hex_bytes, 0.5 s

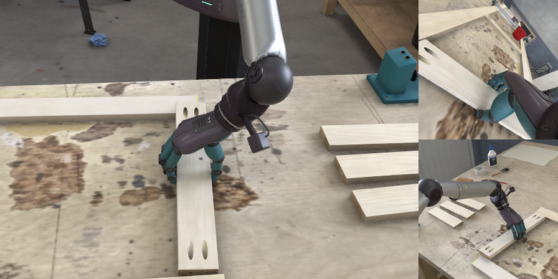R 8 634 606, -1 100 5, -100 0 -10, 57, tips 17 9 125, 21 82 126, 4 82 125, -13 81 121, -27 80 110. Camera 1545, 4 67 74, 100 -6 0

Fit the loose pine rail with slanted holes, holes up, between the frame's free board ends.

8487F97F28048077D58D57FA81680080080080080080080080A7EC80780081F7FF
